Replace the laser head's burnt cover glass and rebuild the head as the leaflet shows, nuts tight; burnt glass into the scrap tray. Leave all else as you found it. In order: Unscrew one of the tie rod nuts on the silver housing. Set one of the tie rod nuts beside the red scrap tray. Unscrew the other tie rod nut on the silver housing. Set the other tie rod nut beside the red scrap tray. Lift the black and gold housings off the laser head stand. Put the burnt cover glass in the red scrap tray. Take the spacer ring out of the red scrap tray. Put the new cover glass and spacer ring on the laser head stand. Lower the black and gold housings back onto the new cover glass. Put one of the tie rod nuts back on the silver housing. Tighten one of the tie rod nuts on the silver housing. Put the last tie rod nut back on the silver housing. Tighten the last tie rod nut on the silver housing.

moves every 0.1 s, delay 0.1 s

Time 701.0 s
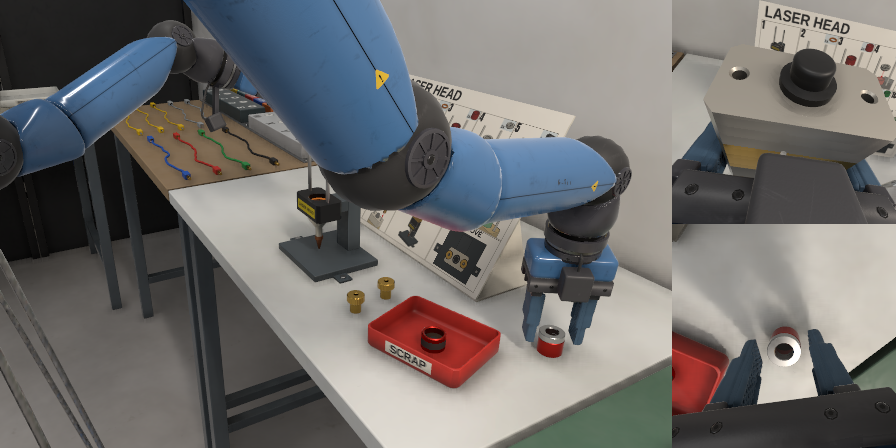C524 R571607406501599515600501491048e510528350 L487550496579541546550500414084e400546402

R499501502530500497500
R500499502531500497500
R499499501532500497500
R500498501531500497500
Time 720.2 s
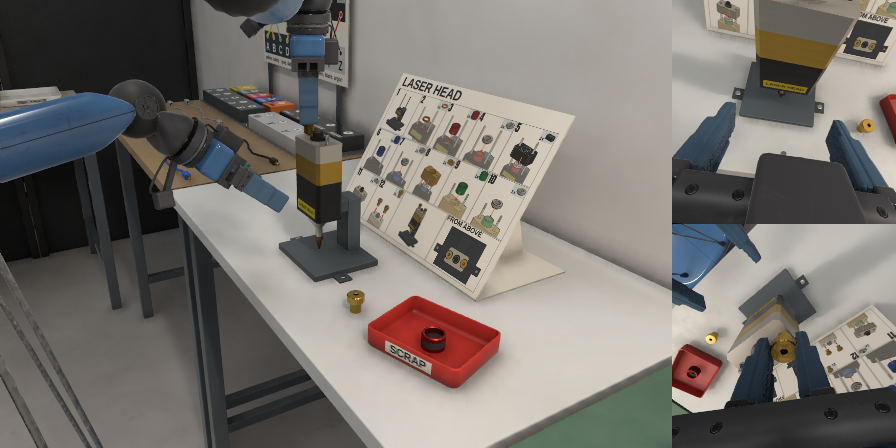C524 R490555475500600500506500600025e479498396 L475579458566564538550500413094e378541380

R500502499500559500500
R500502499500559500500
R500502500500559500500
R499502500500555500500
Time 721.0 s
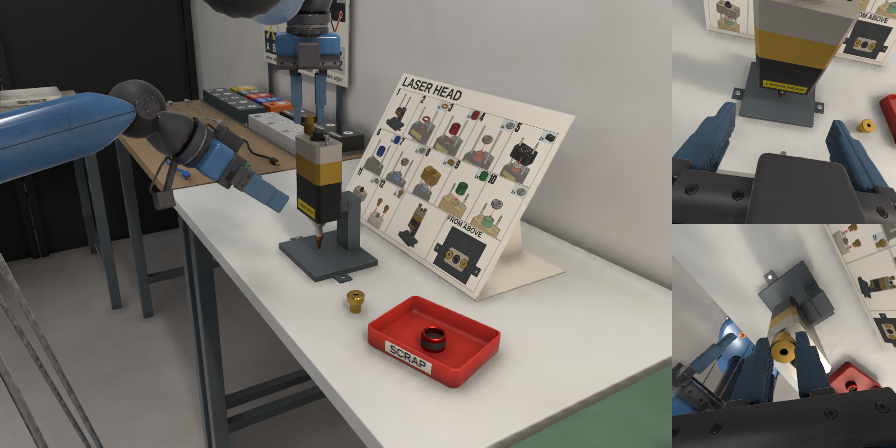C524 R490555475500600500600500509025e479498396 L475579458566564538550500413094e378541380

hold
R500500500
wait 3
R500500500500500500514
R500500500500500500509
hold
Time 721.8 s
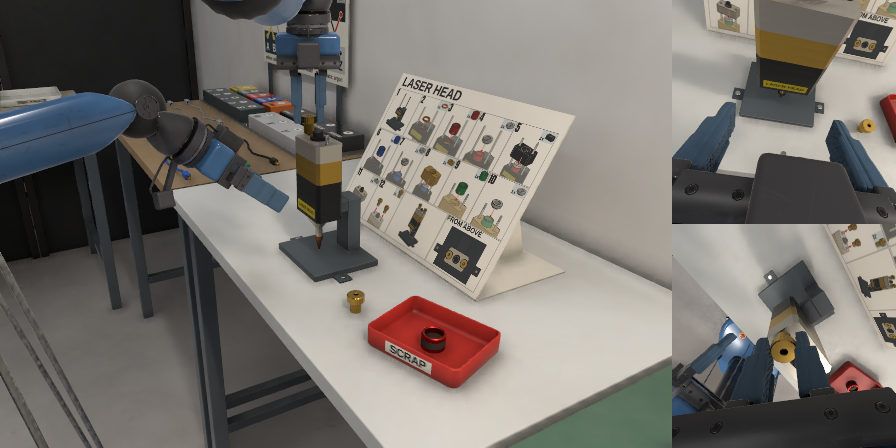C524 R490555475499600500600501509025e479498396 L475579458566564538550500413094e378541380

hold
R500500500500498500500
R500500500500480500500
R499500499500457500500
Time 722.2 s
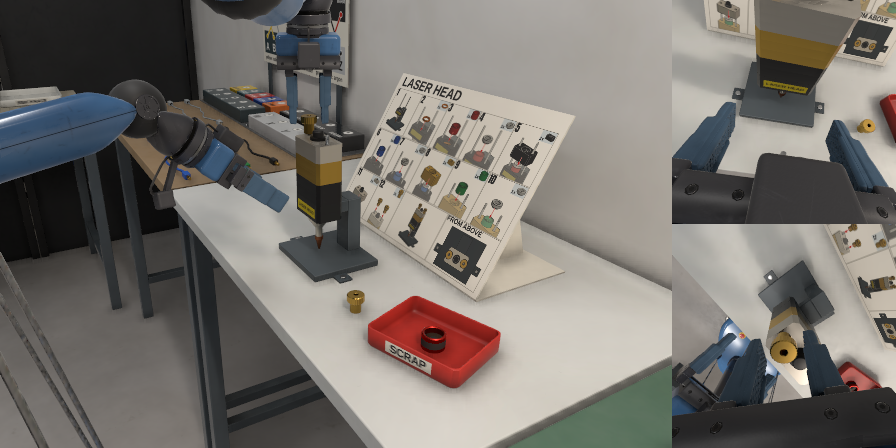C524 R490555475499600500600501510039e479498396 L475579458566564538550500413094e378541380

R499500499500445500500
R500500500500442500500
R501499500500442500500
R500499500500442500500
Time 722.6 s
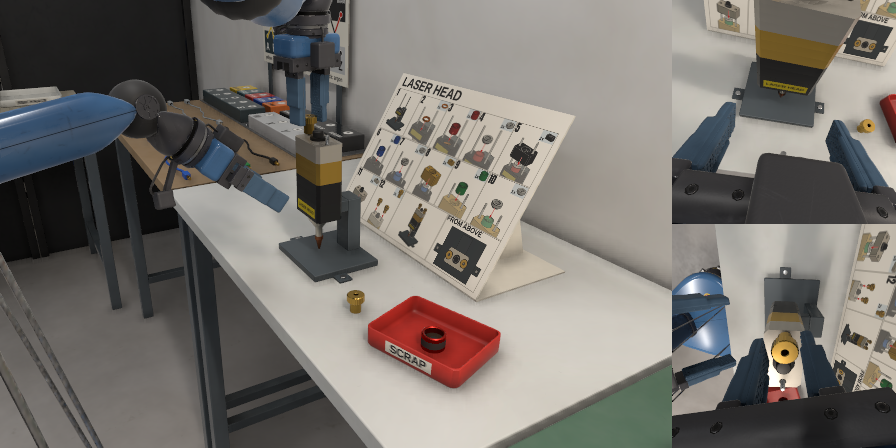C524 R490555475500600500565500576034e479498396 L475579458566564538550500413094e378541380

R500500500500442500500
R500499500500441500500
R500499500500442500500
R500499500500442500500
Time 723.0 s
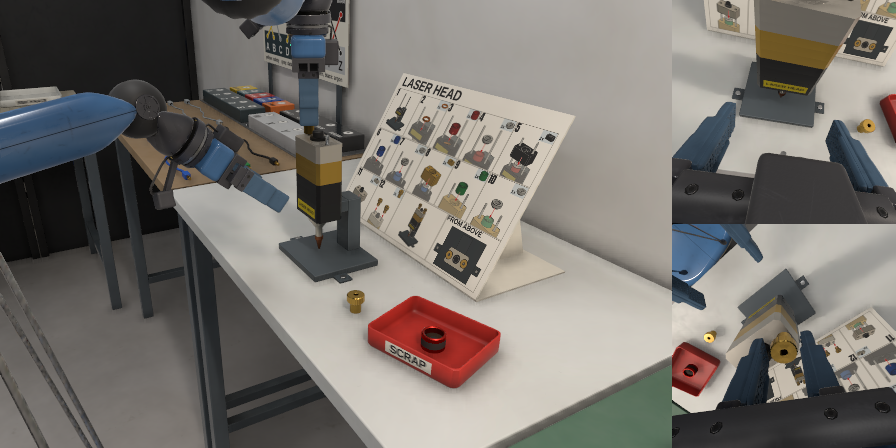C524 R490555476500600500481500598034e479498396 L475579458566564538550500413094e378541380

R500500500500442500500
R500500500500442500500
R500500499500441500500
R500500499500441500500
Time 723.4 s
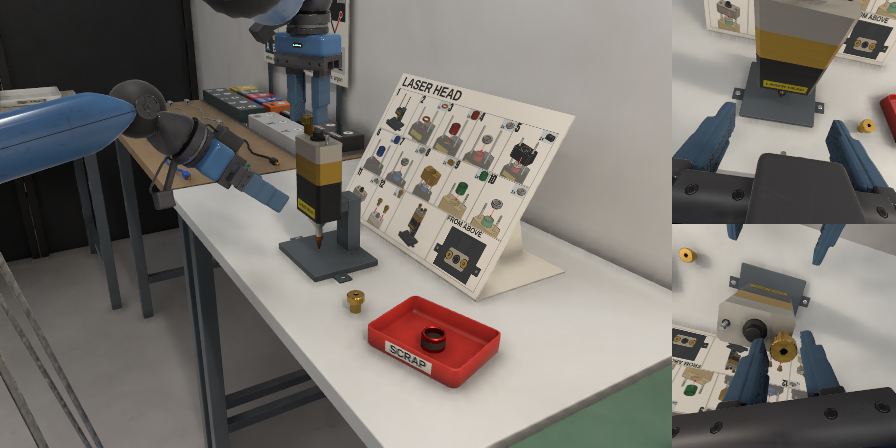C524 R490555476500600500411500546034e479498396 L475579458566564538550500413094e378541380

R500500499500442500500
R500500500500442500500
R500500500500442500500
R500499500500442500500
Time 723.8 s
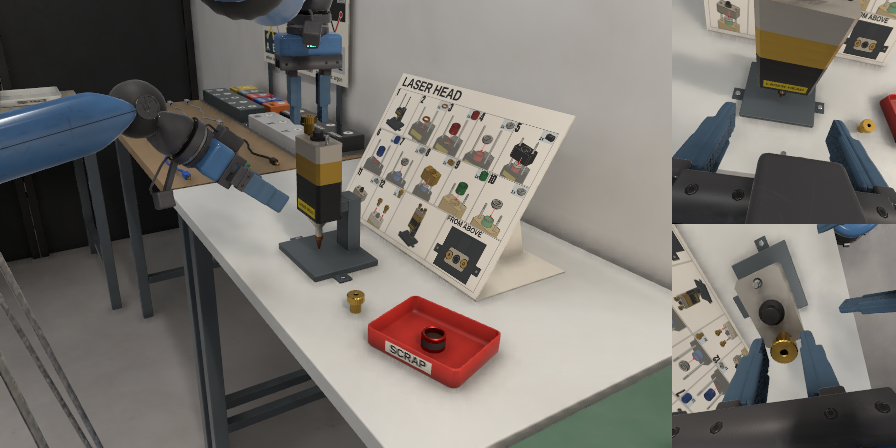C524 R489555475500600500409500459034e479498396 L475579458566564538550500413094e378541380

R500499500500442500500
R500500500500442500500
R500500500500442500500
R500499500500442500500
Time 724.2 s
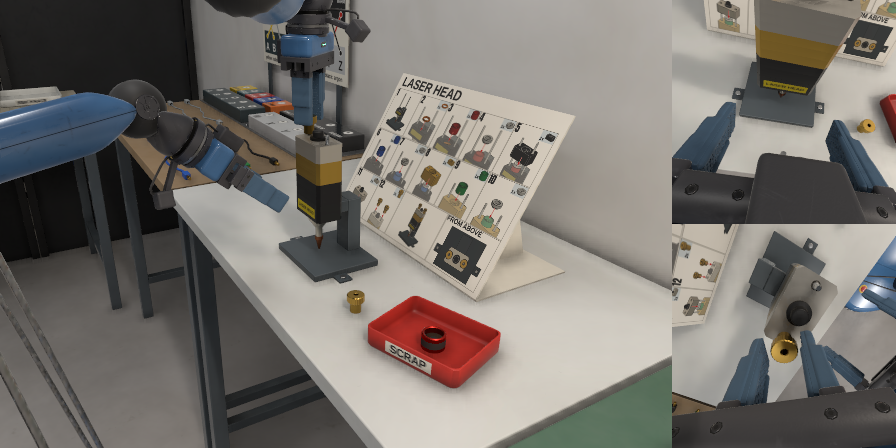C524 R489555475499600500475500403034e479498396 L475579458566564538550500413094e378541380

R499499500501442500500
R499500500501442500500
R500500499500442500500
R500500499500444500482
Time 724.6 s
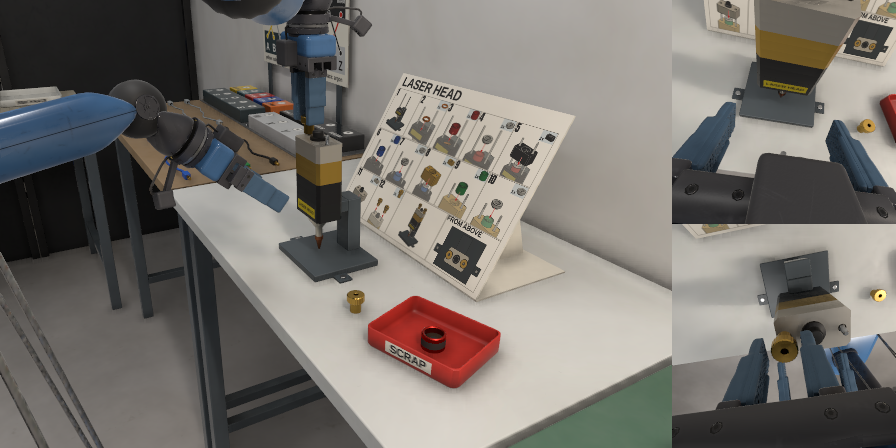C524 R489555475499600500560501420034e479498396 L475579458566564538550500413094e378541380

R500500500500462500500
R500500500500485500500
R500499500
hold
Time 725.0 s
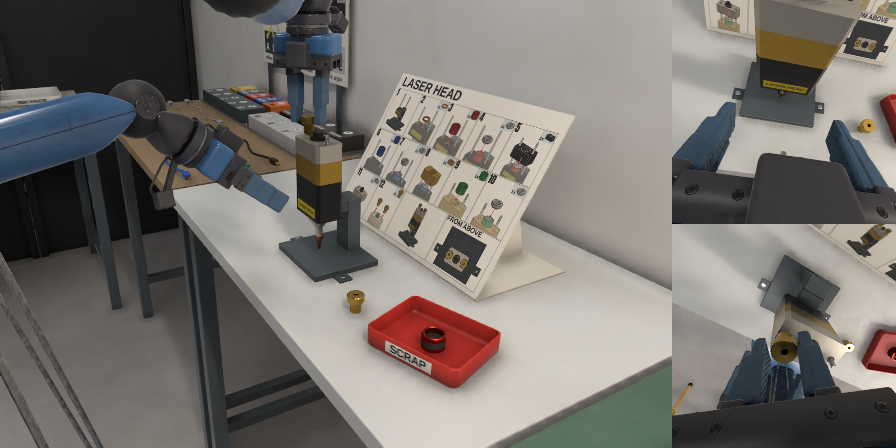C524 R490555475499600500594500465026e479498396 L475579458566564538550500413094e378541380

hold
R500499500500502500500
R500499500500520500500
R500500500500544500500
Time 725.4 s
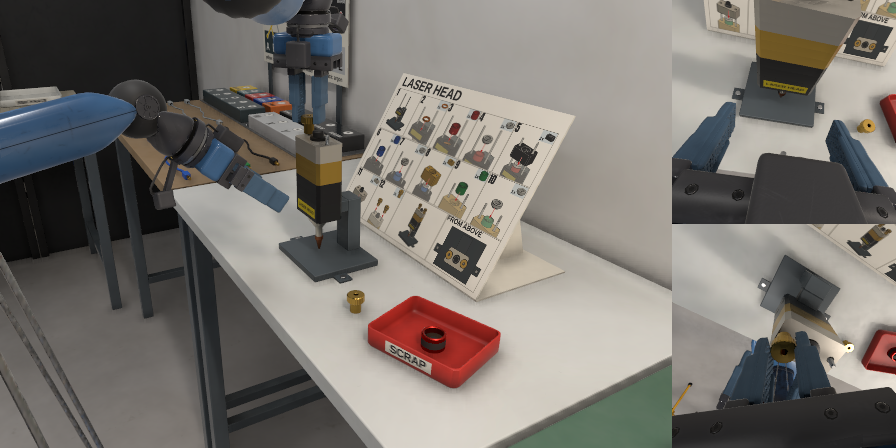C524 R490555475499600500593500464025e479498396 L475579458566564538550500413094e378541380

R500500500500555500500
R500500500500558499500
R500500500500559500500
R500500500500558500500
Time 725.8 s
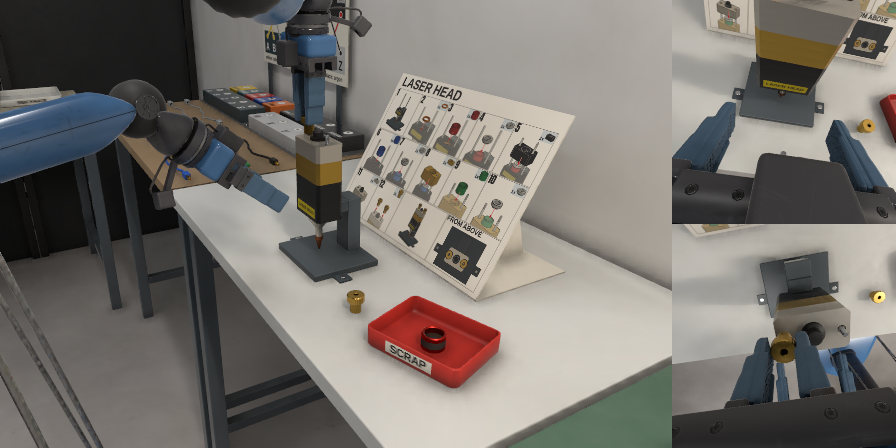C524 R489555475500600500542500409025e479498396 L475579458566564538550500413094e378541380

R500500500500558500500
R500500500500558500500
R500500500500558500500
R500500500500559500500
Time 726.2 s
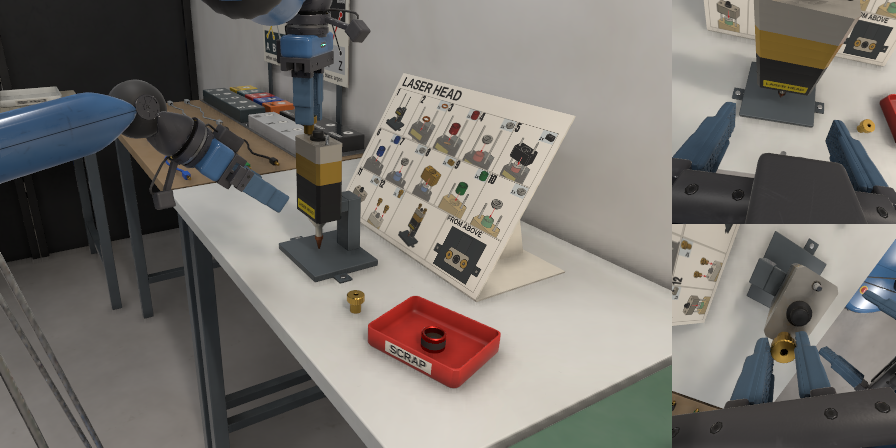C524 R489555475500600500455500410025e479498396 L475579458566564538550500413094e378541380

R500500500500558500500
R500500500500558500500
R500500500500558500500
R500500500500558500500
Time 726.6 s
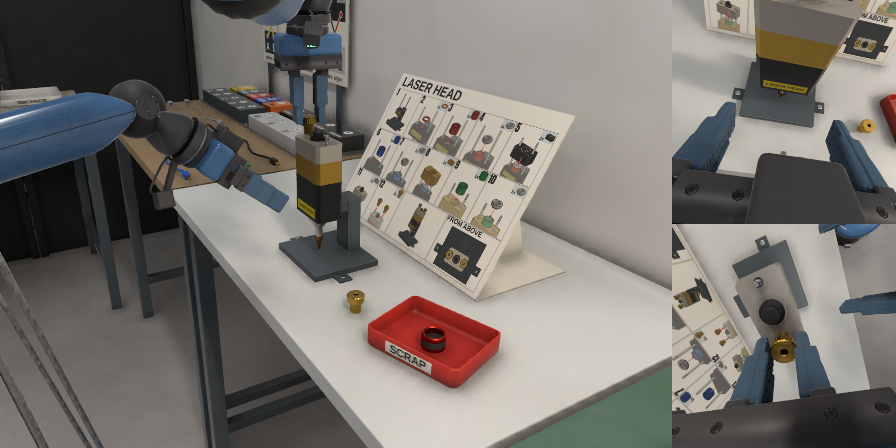C524 R489555476500600500402500479025e479498396 L475579458566564538550500413094e378541380

R500500500500559500500
R500500500500559500500
R500500500500558500500
R500500500500558500500
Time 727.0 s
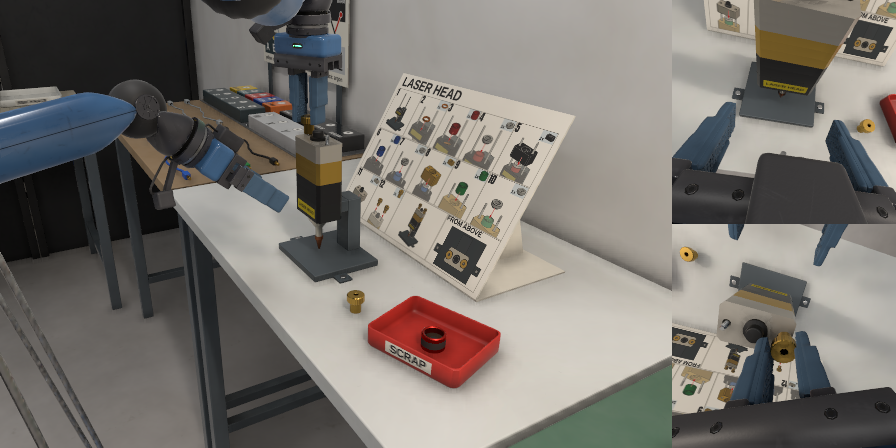C524 R490555476500600500423500564025e479498396 L475579458566564538550500413094e378541380

R500500500500558500500
R500500500500558500500
R500500500500558500500
R500500500500558500500
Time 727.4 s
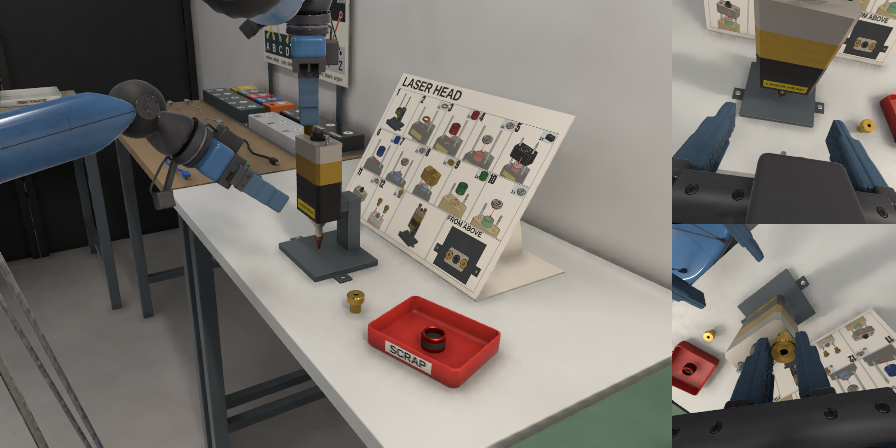C524 R490555475500600500502500600025e479498396 L475579458566564538550500413094e378541380

R500500500500559500500
R500500500500559500500
R500500500500558500500
R500500500500556500500
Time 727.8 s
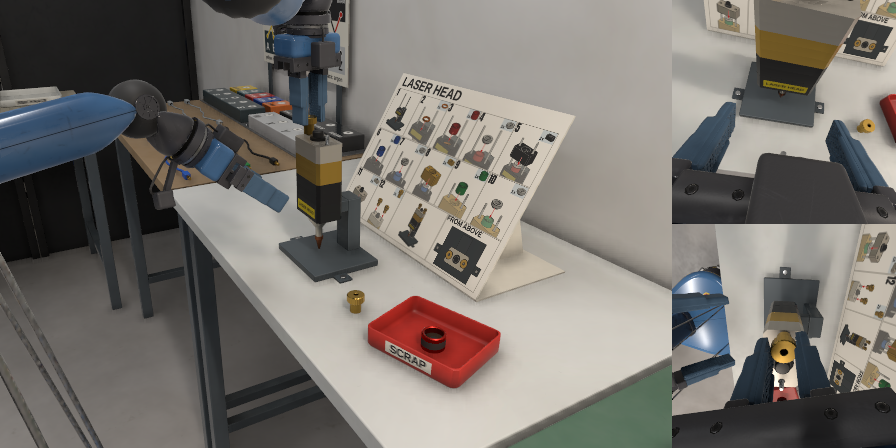C524 R490555475500600500580500560025e479498396 L475579458566564538550500413094e378541380

R500500500500538500500
R500500500500515500500
hold
hold
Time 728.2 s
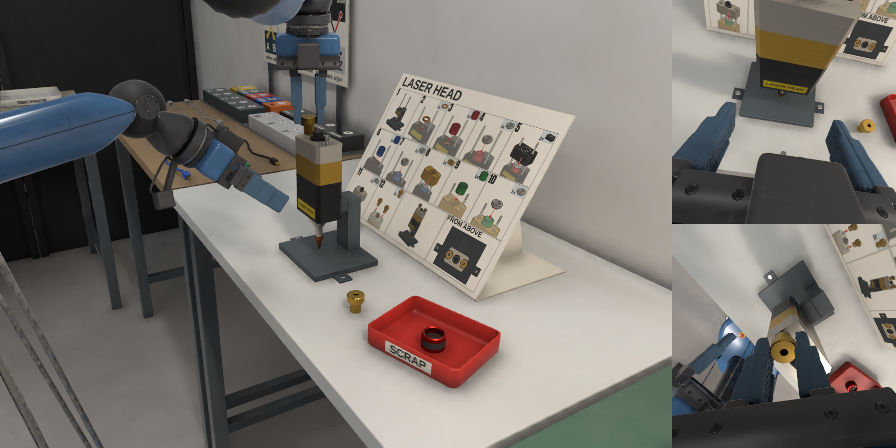C524 R490555475500600500600500508025e479498396 L475579458566564538550500413094e378541380

R500500500500499500515
R500500500500499500509
hold
hold
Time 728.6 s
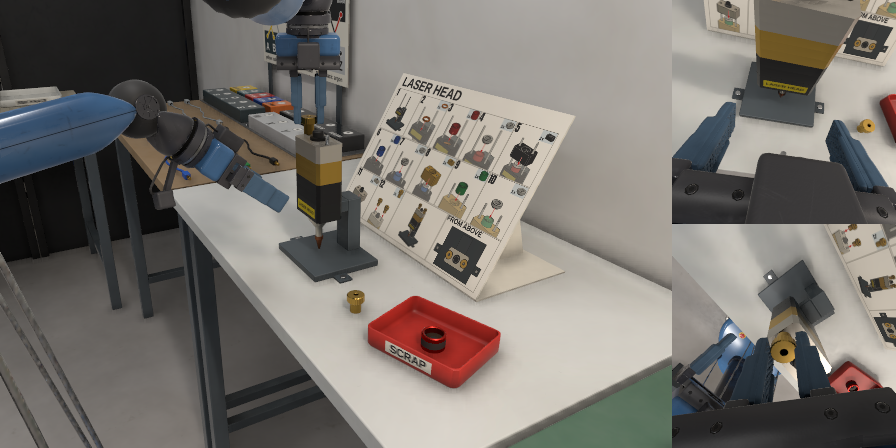C524 R490555475500600500600500509031e479498396 L475579458566564538550500413094e378541380

R500500500500499500500
R500500500500480500500
R500499500500456500500
R500499499500445500500
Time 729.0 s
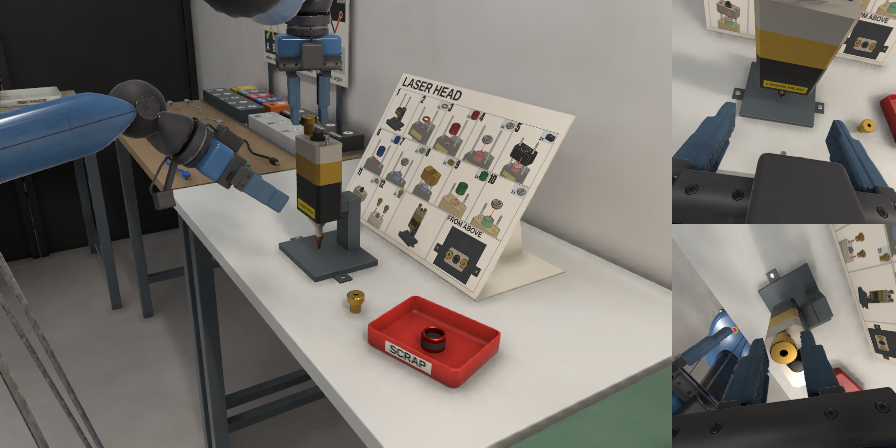C524 R490555475500600499595500531034e479498396 L475579458566564538550500413094e378541380

R499499499500442500500
R499500500500442500500
R500500500500442500500
R500500500500442500500
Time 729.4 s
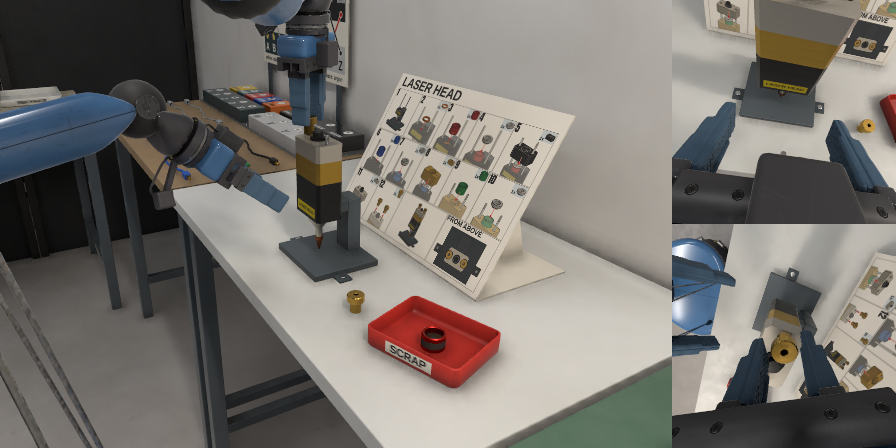C524 R490555475500600500536500593034e479498396 L475579458566564538550500413094e378541380

R500500500500442500500
R500500500500442500500
R500500499500441500500
R500500499500441500500
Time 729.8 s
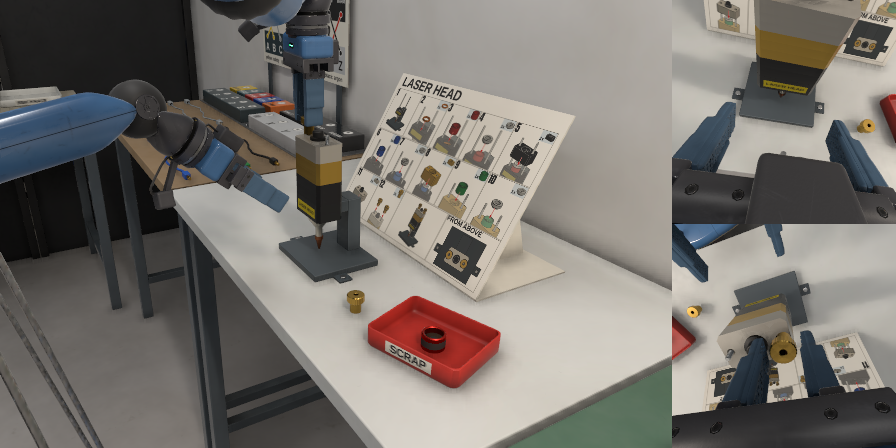C524 R490555476501600500450500586034e479498396 L475579458566564538550500413094e378541380

R500499500500442500500
R500499500500442500500
R500500500500442500500
R500500500499442500500
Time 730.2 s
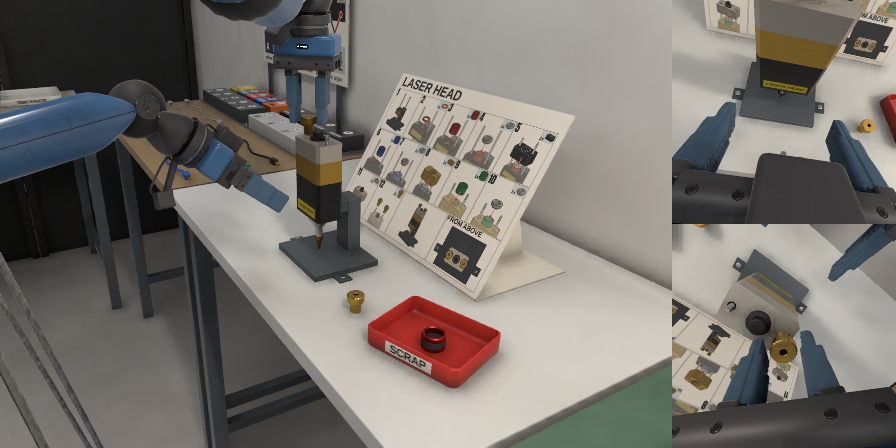C524 R489555476500600501401500514034e479499396 L475579458566564538550500413094e378541380

R500499500500442500500
R500499500500442500500
R500500499500442500500
R500500500500442500500
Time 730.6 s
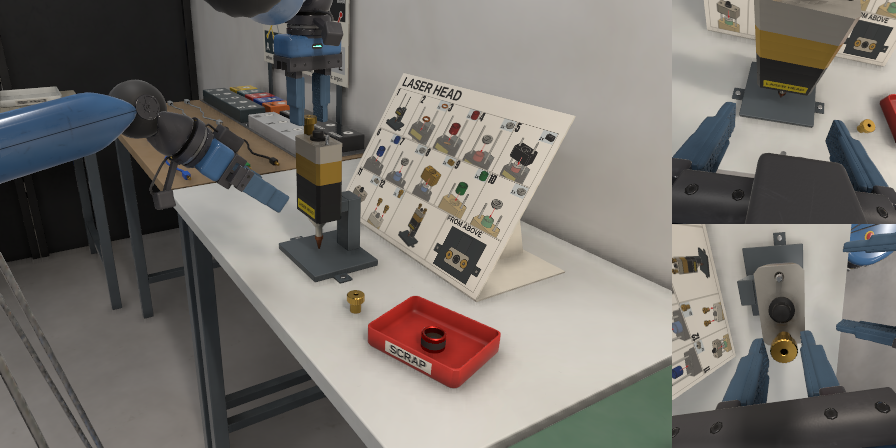C524 R489555476500600500427500431034e479498396 L475579458566564538550500413094e378541380

R500500500500442500500
R500499500501442500500
R500500500501441500500
R500500500500441500500
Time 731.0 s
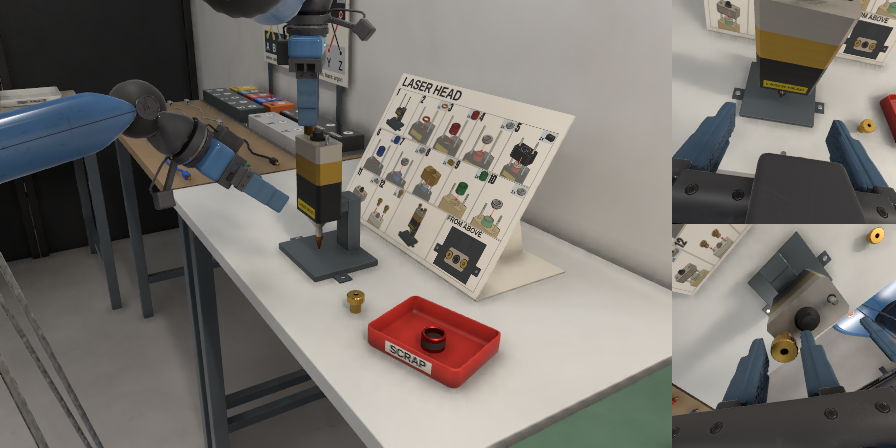C524 R489555475499600501508501400034e479498396 L475579458566564538550500413094e378541380

R500499500500442499500
R500499500500442500500
R500500499500444500482
R500500500500462500500
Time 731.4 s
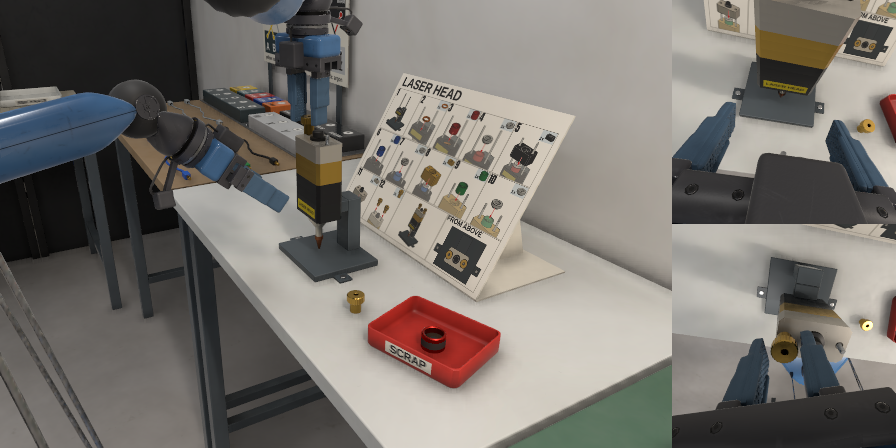C524 R490555475500600500583500445034e479498396 L475579458566564538550500413094e378541380

R500500500500486500500
hold
R500500499500500500500
hold
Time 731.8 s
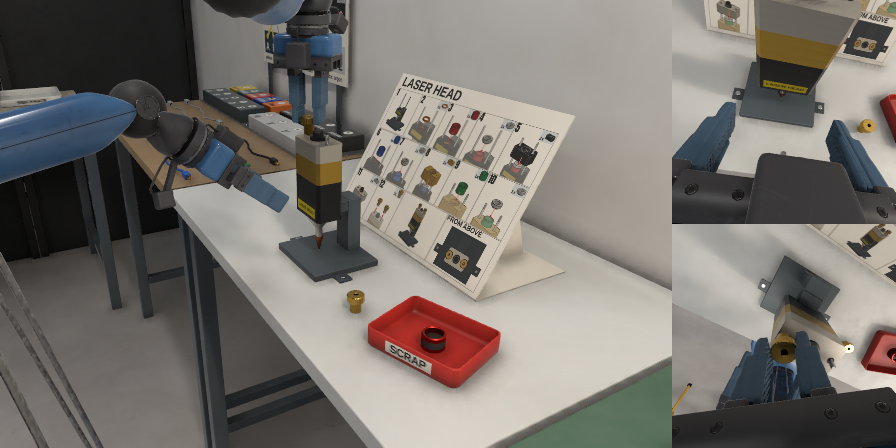C524 R490555475500600500594500465025e479498396 L475579458566564538550500413094e378541380

R499500499500502500500
R499500500500520500500
R500500499500543500500
R500500499500555500500
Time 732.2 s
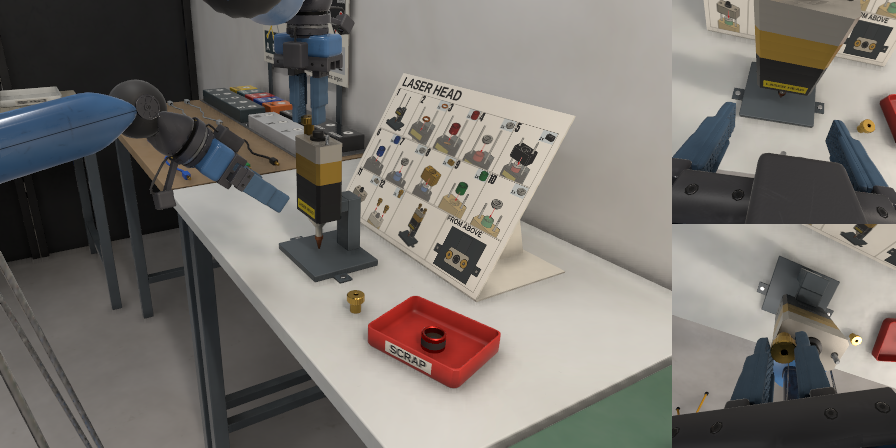C524 R490555475500600500584500445025e479498396 L475579458566564538550500413094e378541380

R499500499500558500500
R499500500500559500500
R499500500500558500500
R499500500500558500500
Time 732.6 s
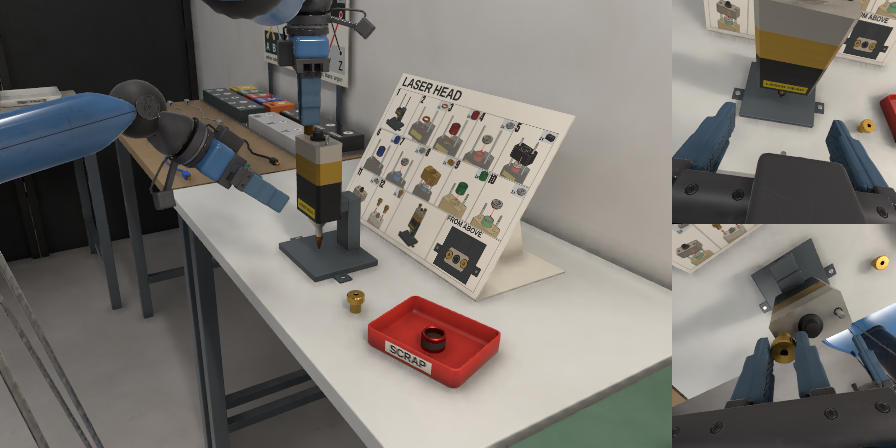C524 R490555475500600500509500400025e479498396 L475579458566564538550500413094e378541380

R499500500500558500500
R499500500500558500500
R499500500500558500500
R499500500500558500500
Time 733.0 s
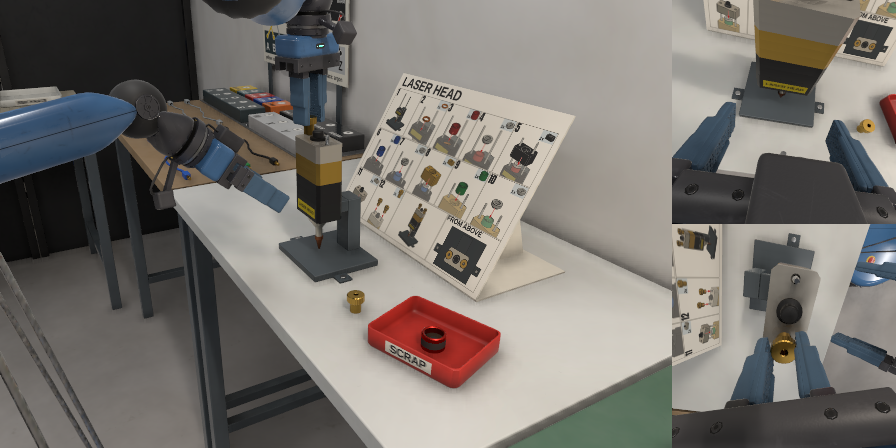C524 R490555475500600500428500430025e479498396 L475579458566564538550500413094e378541380

R500500500500558500500
R500500501500558500500
R500500501500559500500
R500500501500559500500
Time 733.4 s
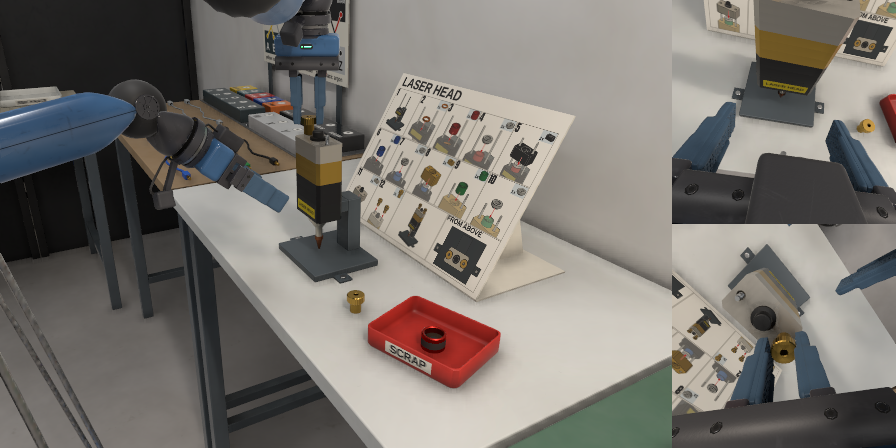C524 R489555475500600500401500513025e479498396 L475579458566564538550500413094e378541380

R500500501500558500500
R500500501500558500500
R500500500500558500500
R500500500500558500500
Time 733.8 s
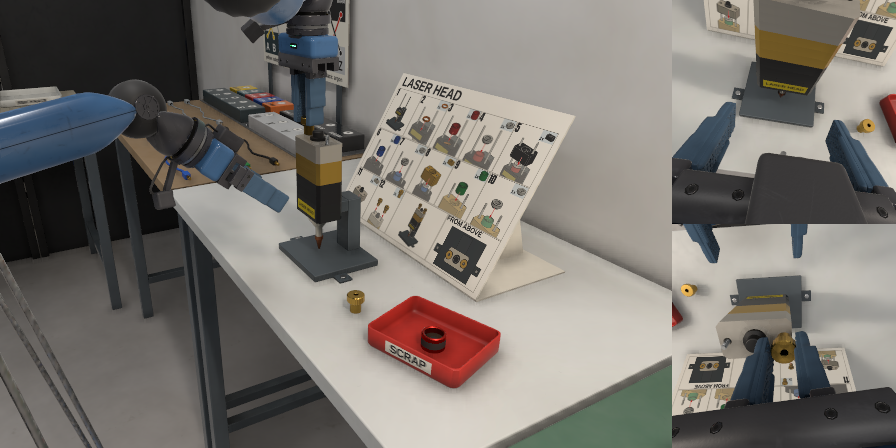C524 R490555475500600499448500586025e479498396 L475579458566564538550500413094e378541380

R500500500500559499500
R500500500500559499500
R500500500500558500500
R500500500500558500500
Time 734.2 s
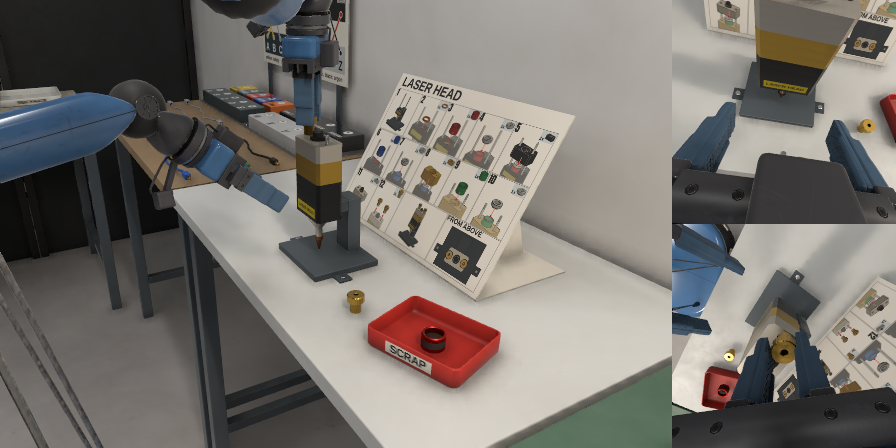C524 R490555475500600500535500594025e479498396 L475579458566564538550500413094e378541380

R500501500500558500500
R500501500500558500500
R500501499500556500500
R500501499500538500500
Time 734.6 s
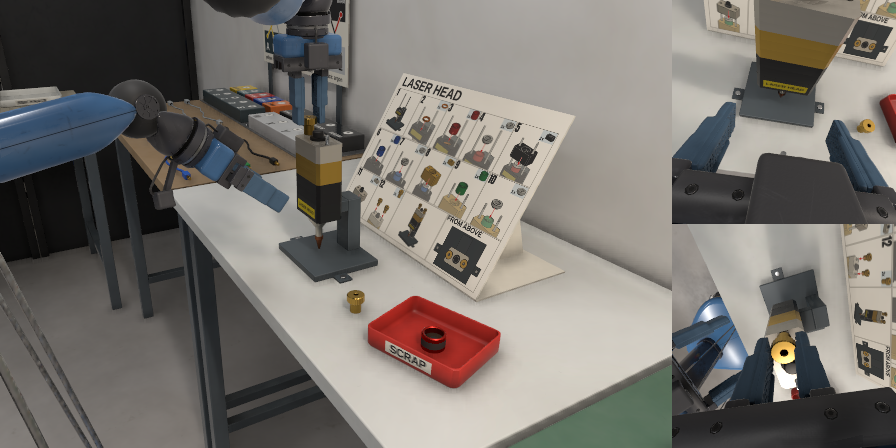C524 R490555475500600500595500531025e479498396 L475579458566564538550500413094e378541380

R500501499500515500500
hold
hold
R500501499500499500514
R500501499500499500510
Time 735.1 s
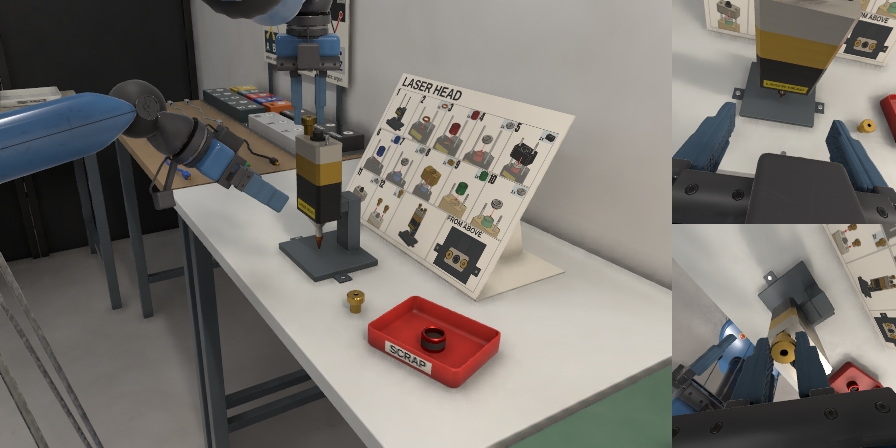C524 R490555475500600500600500508025e479498396 L475579458566564538550500413094e378541380

hold
R500500500500500500500
R500499500500491500500
R500499500500468500500
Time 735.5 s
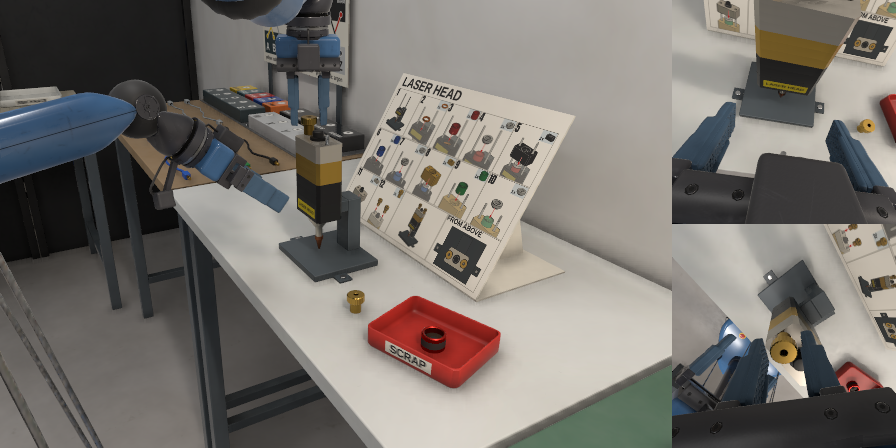C524 R490556475500600500599500510035e479498396 L475579458566564538550500413094e378541380

R500499500500449500500
R500499500500443500500
R499500500500442500500
R499500500500441500500
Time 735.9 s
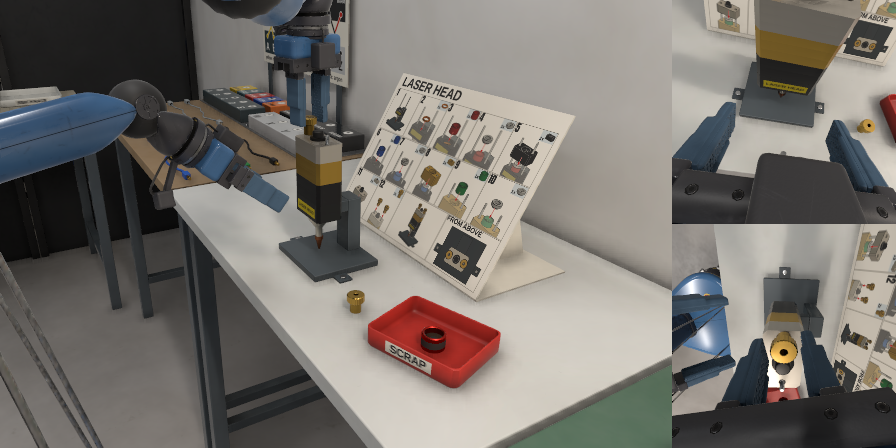C524 R490555475500600499565500576035e479498396 L475579458566564538550500413094e378541380

R500500500500441500500
R500500500500442500500
R500500500500442500500
R500500500500442500500
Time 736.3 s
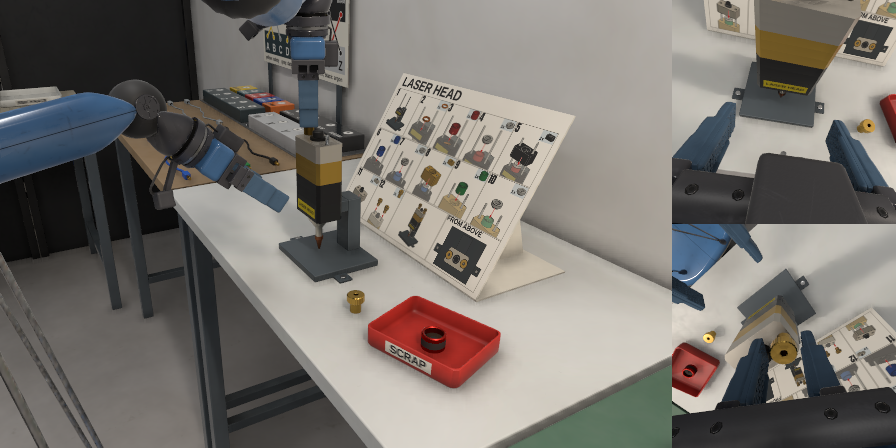C524 R490556476500600500481500598035e479498396 L475579458566564538550500413094e378541380

R500500499500442500500
R500500499500442500500
R500500500500442500500
R500499500500442500500
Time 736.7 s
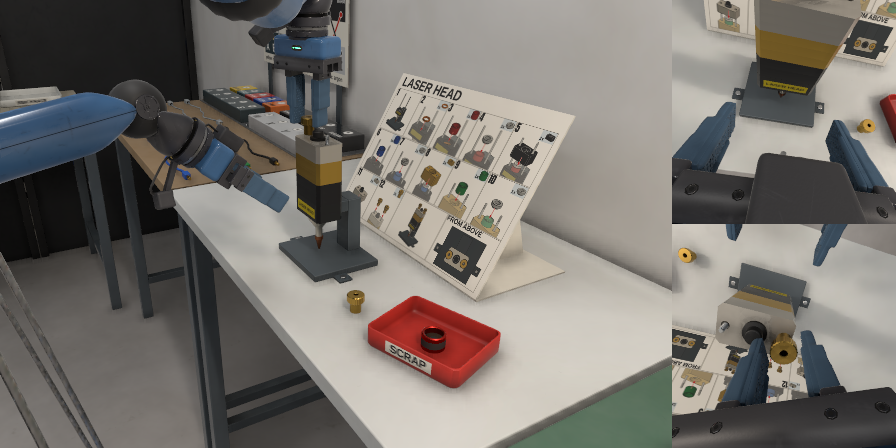C524 R489556476500600500411500546035e479499396 L475579458566564538550500413094e378541380

R500499500500442500500
R500500499500441500500
R500500500500442500500
R500500500500442500500
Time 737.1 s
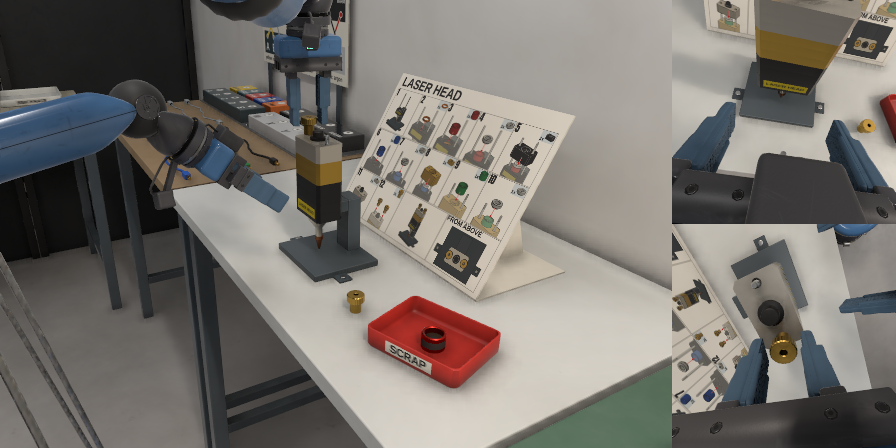C524 R489556475500600501409500459035e479499396 L475579458566564538550500413094e378541380

R500499500500442500500
R500500500500442499500
R500500500500442499500
R500500499500442500500
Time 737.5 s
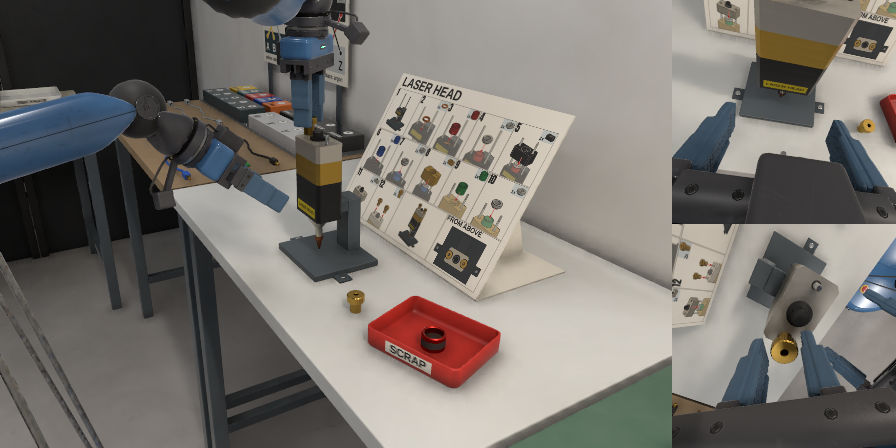C524 R489556476500600500475500403035e479498396 L475579458566564538550500413094e378541380

R500499500500441500500
R500499500500441500500
R500499500500442500500
R500500500500442500500
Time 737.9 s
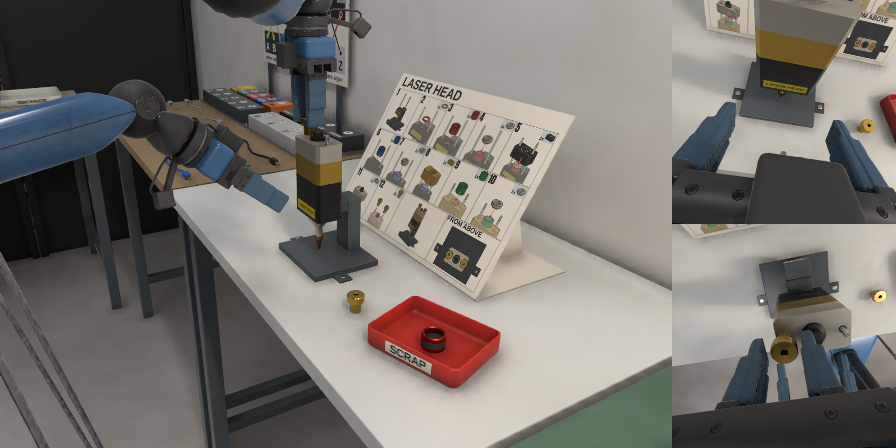C524 R489556475500600500561500420035e479498396 L475579458566564538550500413094e378541380

R499500500500451500482
R499500500500474500500
R500500499500493500500
hold
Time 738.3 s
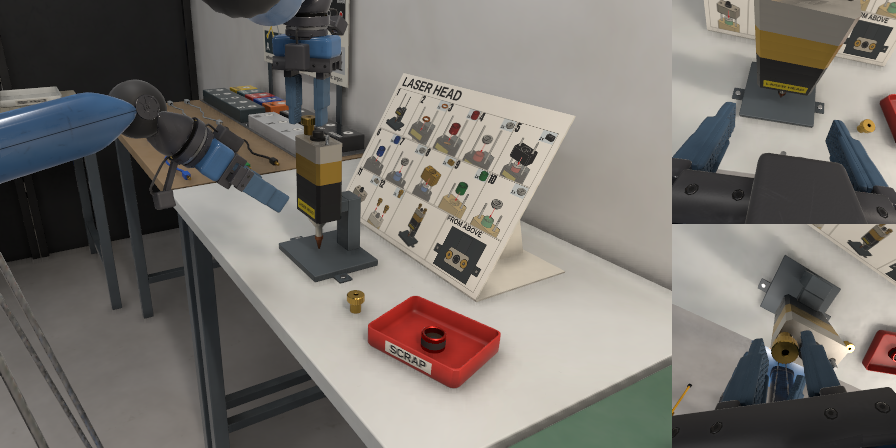C524 R489556475500600500594500465035e479498396 L475579458566564538550500413094e378541380

hold
hold
R500499500500509500500
R500499500500532500500
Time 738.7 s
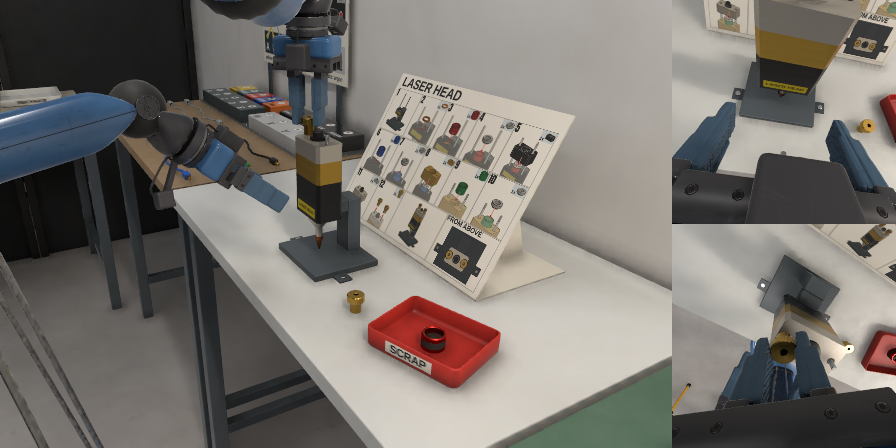C524 R489556475500600500593500463025e479498396 L475579458566564538550500413094e378541380

R500500500500551500500
R500500500500558500500
R500499500500558500500
R500500500500558500500
